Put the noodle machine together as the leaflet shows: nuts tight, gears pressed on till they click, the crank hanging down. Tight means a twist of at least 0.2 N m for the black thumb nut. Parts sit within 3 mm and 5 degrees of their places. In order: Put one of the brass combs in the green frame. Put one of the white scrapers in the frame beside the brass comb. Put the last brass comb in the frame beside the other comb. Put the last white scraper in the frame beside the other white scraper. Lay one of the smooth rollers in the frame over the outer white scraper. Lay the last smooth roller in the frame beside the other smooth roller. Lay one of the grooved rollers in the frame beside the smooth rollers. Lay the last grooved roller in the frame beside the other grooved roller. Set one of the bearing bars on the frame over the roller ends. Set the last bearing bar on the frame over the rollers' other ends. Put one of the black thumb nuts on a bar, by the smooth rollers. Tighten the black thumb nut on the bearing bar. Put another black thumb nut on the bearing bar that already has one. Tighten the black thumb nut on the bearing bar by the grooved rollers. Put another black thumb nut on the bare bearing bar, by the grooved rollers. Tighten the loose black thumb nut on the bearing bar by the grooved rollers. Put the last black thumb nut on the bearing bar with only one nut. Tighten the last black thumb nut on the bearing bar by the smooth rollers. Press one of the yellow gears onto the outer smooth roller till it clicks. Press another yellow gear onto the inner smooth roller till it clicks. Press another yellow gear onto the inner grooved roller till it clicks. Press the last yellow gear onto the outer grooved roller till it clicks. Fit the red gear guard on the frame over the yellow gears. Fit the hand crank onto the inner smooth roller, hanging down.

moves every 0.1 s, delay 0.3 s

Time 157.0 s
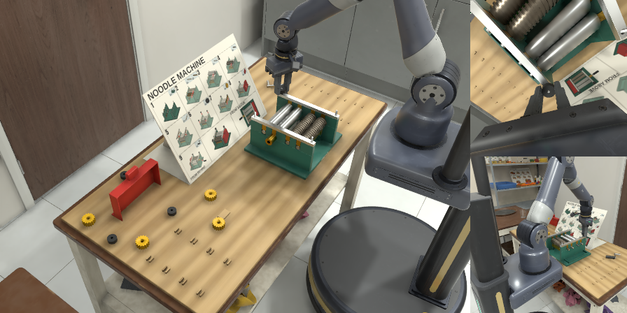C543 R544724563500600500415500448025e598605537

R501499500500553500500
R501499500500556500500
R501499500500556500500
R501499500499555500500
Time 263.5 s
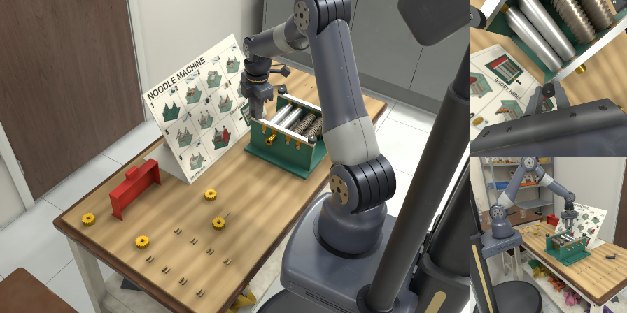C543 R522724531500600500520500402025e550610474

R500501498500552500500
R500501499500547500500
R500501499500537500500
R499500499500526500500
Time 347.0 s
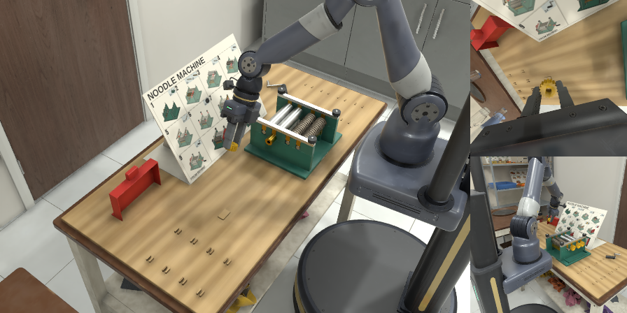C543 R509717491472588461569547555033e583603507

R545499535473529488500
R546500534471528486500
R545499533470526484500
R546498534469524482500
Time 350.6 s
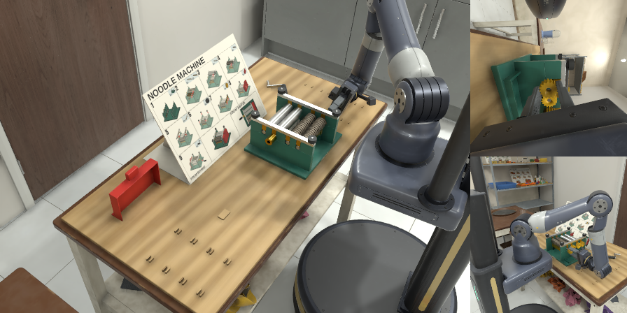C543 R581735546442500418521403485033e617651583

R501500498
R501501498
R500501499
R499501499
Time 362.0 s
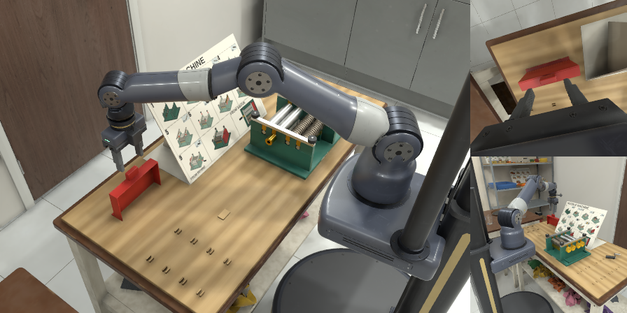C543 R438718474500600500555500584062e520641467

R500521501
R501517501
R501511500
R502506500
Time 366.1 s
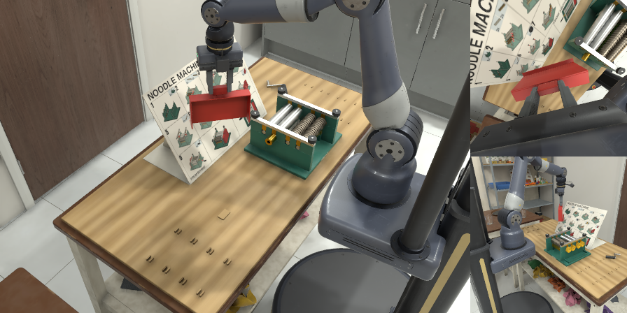C543 R502686513499600500599501517040e574596477

R551494534500514499500
R552494534501514499500
R553494534501514499500
R552494534500514499500
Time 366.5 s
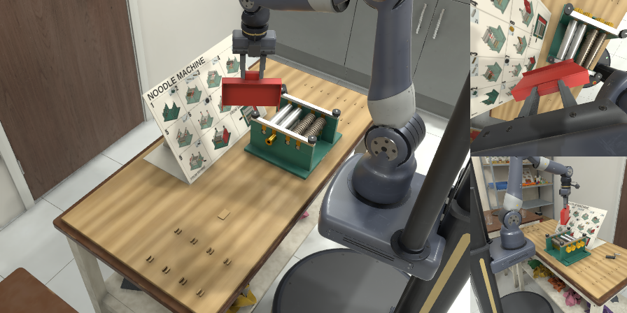C543 R524683527499600499600501496040e585594476

R550495533500514499500
R549497532501514500500
R548502529501514500500
R541513525500514499500
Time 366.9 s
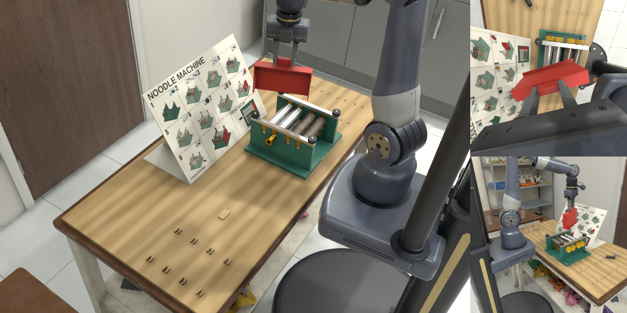C543 R547681542499600499597500474040e592593477

R531524520500513499500
R519531513500511499500
R510531507500508500500
R504527503501506500500
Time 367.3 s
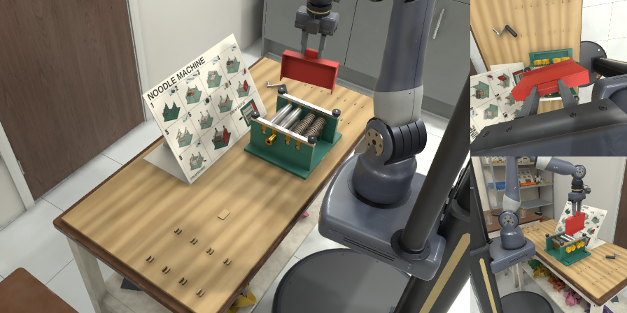C543 R566685553499600500589500454040e594593482

R501521501500504500500
R500514501500503500500
R500509501
hold
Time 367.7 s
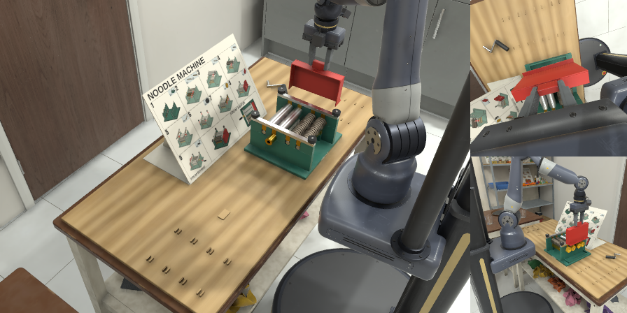C543 R570698556500600500583500444040e593595488

hold
hold
hold
hold
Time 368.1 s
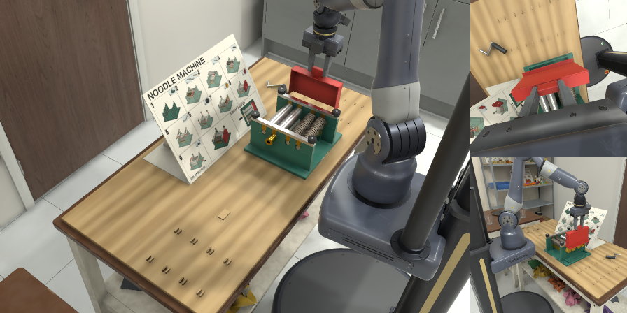C543 R570701556500600500582500443040e592596489

R499500499
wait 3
R500508499
R499518498
R498526496
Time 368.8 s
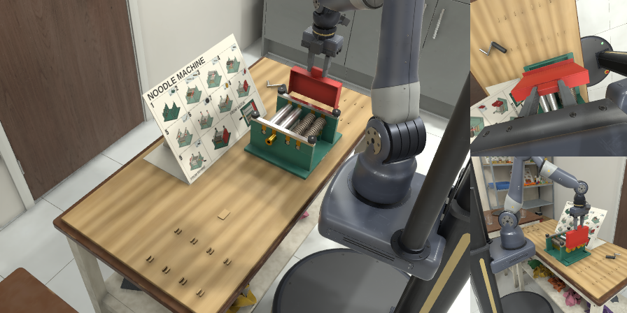C543 R570701556500600500582500443040e592596489

R498529496
R499527496501500501500
R499524496501500502500
R500519497501500502500
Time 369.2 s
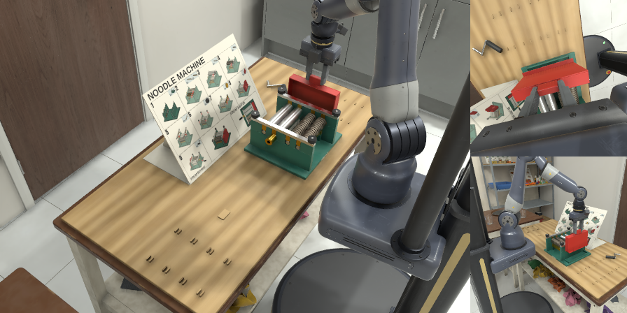C543 R569712555500600500582500443040e590598494

R500515499501500501500
R500511499
R500506500
R500504500
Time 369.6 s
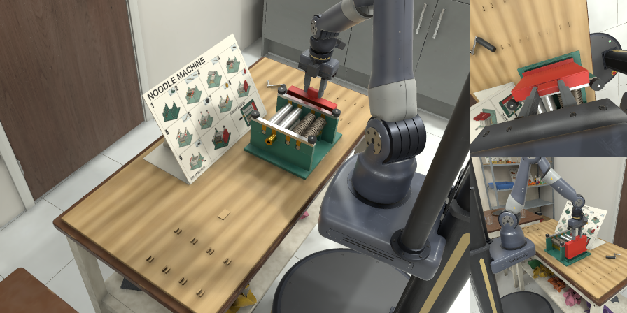C543 R569721554497600501582503443040e589600499

R501503499
R502502498
R503500498
R502500499
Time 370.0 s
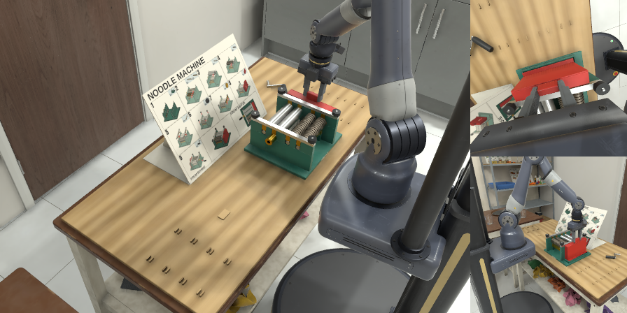C543 R569723554497600501582503443040e588601501

R500501500499500499500
R499502501499500498500
R498502501499500498500
R499503502
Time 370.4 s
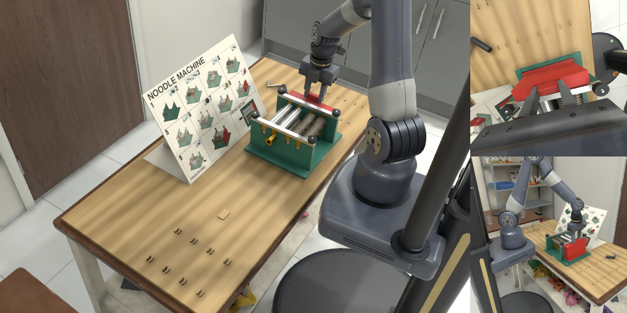C543 R569724553498600501582503443040e588601501

R499504502
R500504500
R500503499
R500501499500500500500
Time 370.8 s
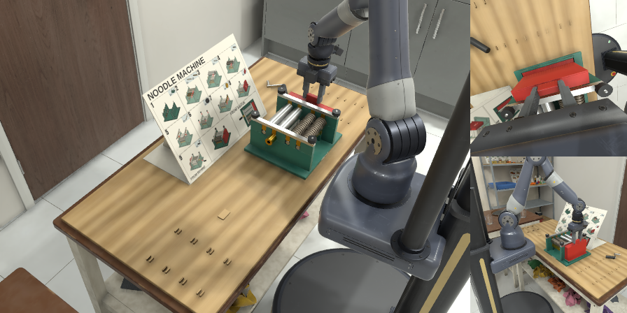C543 R569726554499600500582500442040e587602503

hold
hold
R500501499500500500515
R500501499500500500513
R500501500
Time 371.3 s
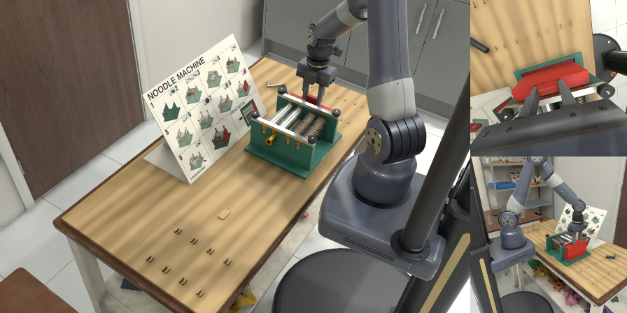C543 R568726554500600500582500442040e587603503

hold
R500495500
R500486499
R500480501500498501500
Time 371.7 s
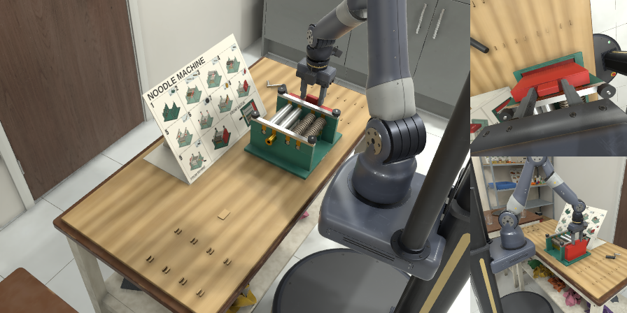C543 R568727554500600500582500442053e586603504

R499480504500495500500
R497484510500487500500
R495491516500478500500
R493495524500468500486
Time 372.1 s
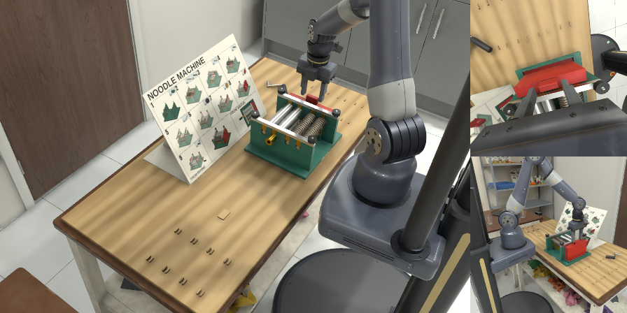C543 R568721555499600500583500444053e588600499

R491495531500459500500
R490494534500454500500
R490495535500451500500
R490495535500450500500
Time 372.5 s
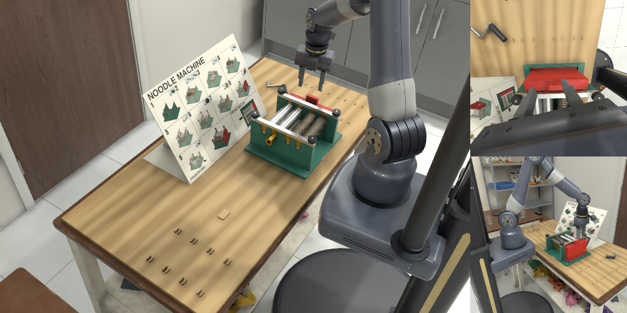C543 R566717563500600500598500480045e587603504

R490495536501450500500
R489494537501450500500
R489493536500451500500
R489493536500450500500
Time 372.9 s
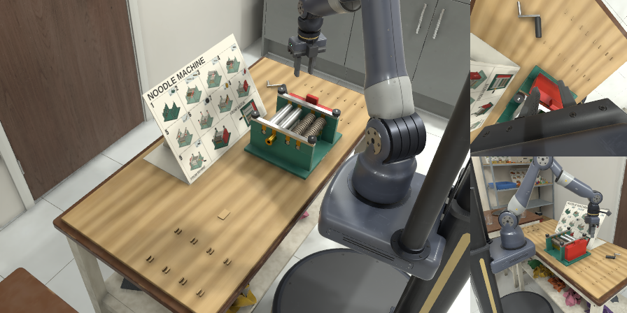C543 R561714579500600499586500551039e584610514

R489494535501450501500
R490500532501450501500
R493507527500449500500
R495516520500450500500
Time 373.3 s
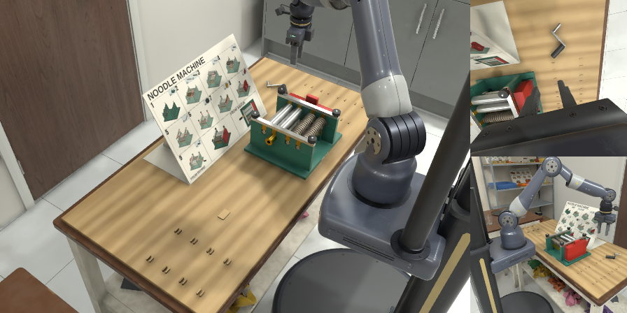C543 R557712595500600499528501596039e581619523

R496524514501450500500
R497532509501451500500
R499538504501451501500
R500540501501454501500
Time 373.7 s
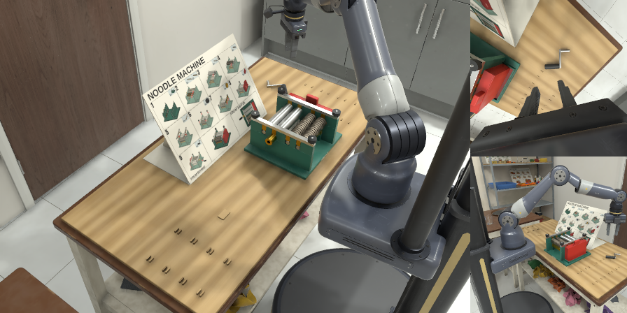C543 R553717606500600499454501589039e578630532

R500537500501459500500
R499530500500465500500
R500524499500472500500
R500518499501479500500
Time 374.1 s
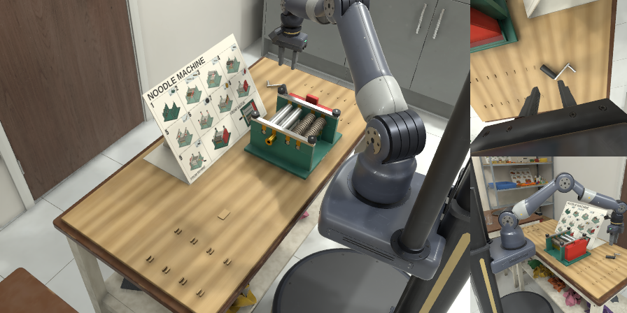C543 R553733608500600500407500537039e577638537

R500512498501486500500
R500506499500492500500
R501502499
hold
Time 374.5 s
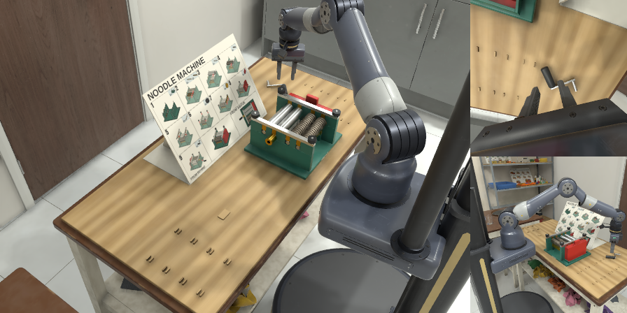C543 R552743608500600500400500499039e576642539

hold
hold
hold
hold
